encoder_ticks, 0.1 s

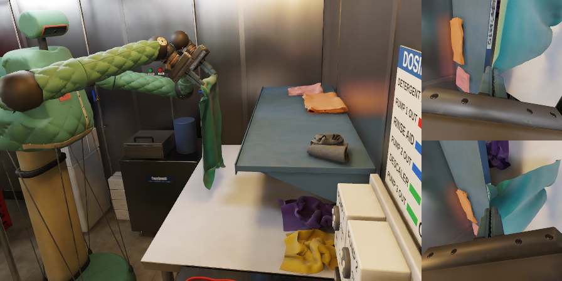R joints 101 43 -88 110 -118 70 -30, 863 -105 1400, 70 16 -69, -68 -15 -72, 2. L joints 69 30 -45 113 40 -103 -41, 845 116 1403, 71 -4 -70, -70 4 -71, 2. Torso joints 856. Base. Camera 1308 -1340 1646, -30 89 -34, 95 30 -8
3198,2536,1051,3302,703,2850,1709,2,2828,2394,1537,3329,2501,879,1587,2,856,0,0,2048

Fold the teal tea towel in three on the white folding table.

3197,2524,1053,3269,711,2842,1685,0,2834,2389,1536,3302,2496,898,1573,2,856,0,0,2048
